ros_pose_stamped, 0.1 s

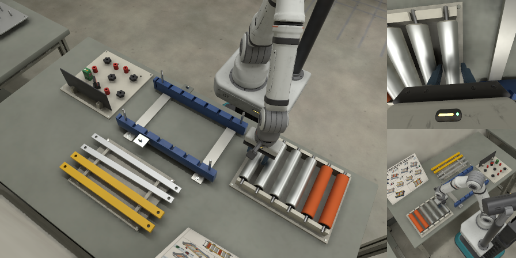R 406 211 859, 0 0 -100, 2 -100 0, 45. Base. Camera 910 269 1722, -46 -29 -84, -56 83 2
pose: {position: {x: 0.4057, y: 0.2111, z: 0.8585}, orientation: {x: -1.000, y: -0.012, z: 0.000, w: 0.001}}
gripper: {position: 0.0454}
base: {forward: 0.0000, left: 0.0000, turn_left: 0.000}

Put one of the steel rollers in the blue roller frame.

pose: {position: {x: 0.4058, y: 0.2111, z: 0.8581}, orientation: {x: -1.000, y: -0.012, z: 0.000, w: 0.001}}
gripper: {position: 0.0274}
